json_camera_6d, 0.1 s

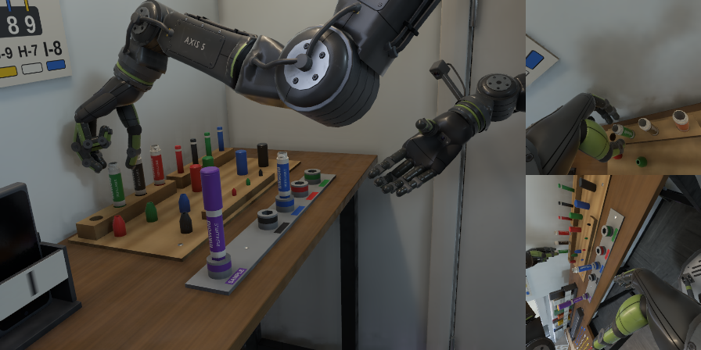R 212 -37 768, -68 19 -71, -44 67 60, 96, tips 15 -12 123, 21 106 124, 4 106 125, -13 107 122, -28 104 102. L -235 -21 774, 7 95 30, 99 -4 -10, 35, tips 15 -22 124, 24 -71 126, 6 -71 125, -10 -40 66, -21 -39 59. Camera 1045, -6 -95 -30
{"right": {"position": [0.212, -0.037, 0.768], "rotation": [-0.590, -0.721, 0.365, -0.443, 0.666, 0.600], "gripper": 0.096, "thumb": [0.015, -0.012, 0.123], "index": [0.021, 0.106, 0.124], "middle": [0.004, 0.106, 0.125], "ring": [-0.013, 0.107, 0.122], "little": [-0.028, 0.104, 0.102]}, "left": {"position": [-0.235, -0.021, 0.774], "rotation": [0.079, -0.301, 0.950, 0.994, -0.042, -0.096], "gripper": 0.035, "thumb": [0.015, -0.022, 0.124], "index": [0.024, -0.071, 0.126], "middle": [0.006, -0.071, 0.125], "ring": [-0.010, -0.040, 0.066], "little": [-0.021, -0.039, 0.059]}}

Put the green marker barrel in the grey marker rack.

{"right": {"position": [0.212, -0.037, 0.769], "rotation": [-0.589, -0.721, 0.364, -0.443, 0.665, 0.601], "gripper": 0.096, "thumb": [0.015, -0.012, 0.123], "index": [0.021, 0.106, 0.124], "middle": [0.004, 0.106, 0.125], "ring": [-0.013, 0.107, 0.122], "little": [-0.028, 0.104, 0.102]}, "left": {"position": [-0.235, -0.019, 0.775], "rotation": [0.079, -0.301, 0.950, 0.994, -0.042, -0.096], "gripper": 0.034, "thumb": [0.014, -0.022, 0.124], "index": [0.024, -0.071, 0.125], "middle": [0.006, -0.071, 0.125], "ring": [-0.010, -0.040, 0.066], "little": [-0.021, -0.039, 0.060]}}
